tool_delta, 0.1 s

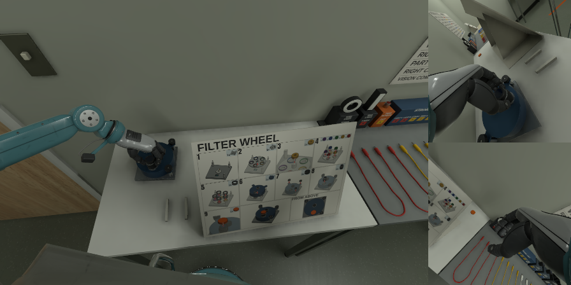R 507 278 260, 0 100 0, -21 0 98, 34, tips 15 22 125, 24 72 125, 6 71 125. L -208 536 341, 1 100 0, -99 1 -14, 26, tips 16 -27 124, 24 -68 125, 6 -67 125. Base. Head 10 52. Camera 621, 0 79 61, 100 0 0

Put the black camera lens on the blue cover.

R500500500t500500500i500500500m500500500 L498500502501501556485t500482495i498509497m500509497 B500500500
